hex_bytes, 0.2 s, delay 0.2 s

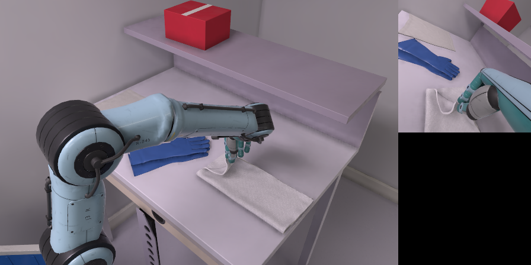R 102 695 778, -1 100 3, -14 -3 99, 0, tips 18 44 149, 25 59 149, 5 59 149, -15 57 144, -33 60 130. Camera 788, 0 61 79, 100 0 0

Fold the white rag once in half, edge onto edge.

81D8D086482A7FF9AAFFF800800800800800800800800800800800800800800800
